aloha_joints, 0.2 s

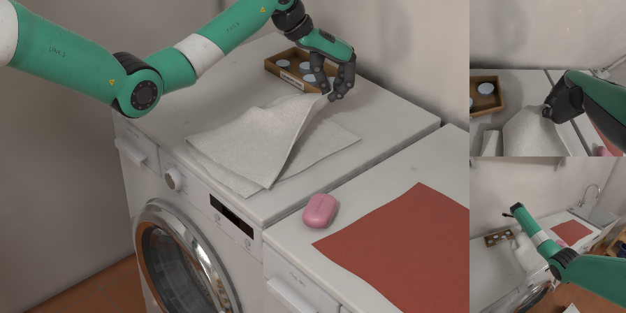R joints -2 41 64 -27 -80 47, 848 -49 99, 0 0 -100, 69 -72 0, 0, tips 22 50 153, 29 66 156, 6 62 154. Camera -152 -1028 962, 48 64 -60, 79 -62 -4
[-0.038, 0.709, 1.126, -0.473, -1.390, 0.822, 0.00, 0.022, 0.050, 0.153, 0.029, 0.066, 0.156, 0.006, 0.062, 0.154]

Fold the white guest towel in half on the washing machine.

[-0.039, 0.709, 1.126, -0.474, -1.390, 0.822, 0.00, 0.025, 0.080, 0.140, 0.029, 0.044, 0.146, 0.007, 0.052, 0.149]
